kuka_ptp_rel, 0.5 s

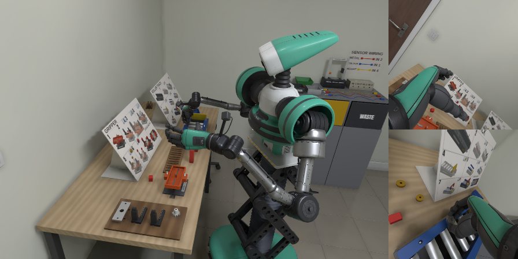R joints -26 36 33 123 9 -98 73, 282 -544 924, 0 0 -100, 12 -99 0, 15, tips 12 32 124, 24 61 125, 5 62 126, -10 43 56, -22 42 51. L joints 16 31 -3 129 69 -50 68, 461 78 1226, 9 -99 -10, -100 -9 -2, 96, tips 15 12 123, 21 -106 124, 4 -106 125, -13 -107 122, -28 -104 102. Torso joints 333. Base. Camera 683 946 1686, -26 -85 -47, -96 28 3

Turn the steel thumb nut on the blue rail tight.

R: PTP_REL {A1 -12.28, A2 -0.18, A3 9.89, A4 1.70, A5 15.22, A6 20.88, A7 -24.44}
R: GRIP(18.8)
R: SET_thumb({thumb_x -6.3, thumb_y -28.0, thumb_z 10.0})
R: SET_index({index_x 2.5, index_y 13.2, index_z 4.3})
R: SET_middle({middle_x -0.2, middle_y 14.8, middle_z 6.6})
L: PTP_REL {A1 0.23, A2 -0.02, A3 -0.10, A4 -0.05, A5 -0.10, A6 -0.08, A7 0.16}
SET_base({forward 0.0, left 0.0, turn_left -0.04})
